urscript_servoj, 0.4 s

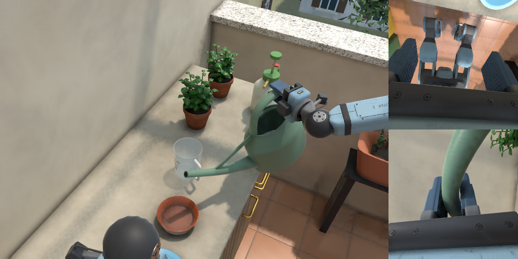R joints 34 114 -49 129 -7 -56 22, 475 -647 377, 86 -52 0, -4 -7 -100, 20. L joints 90 18 -68 102 -85 112 -96, 511 32 365, 0 0 -100, 0 -100 0, 94. Torso joints 305. Camera 345 221 986, 30 -67 -68, -90 -44 5
servoj([0.6018, 1.9946, -0.8506, 2.2565, -0.1272, -0.9689, 0.3805]) # right
rq_move(200) # right
servoj([1.5735, 0.3222, -1.1845, 1.7788, -1.4845, 1.9488, -1.6677]) # left
rq_move(0) # left
set_torso([0.305])

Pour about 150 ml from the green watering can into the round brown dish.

servoj([0.5738, 2.0594, -0.7469, 2.2544, 0.0568, -1.1010, 0.2904]) # right
rq_move(255) # right
servoj([1.5722, 0.3246, -1.1841, 1.7828, -1.4850, 1.9477, -1.6667]) # left
set_torso([0.306])
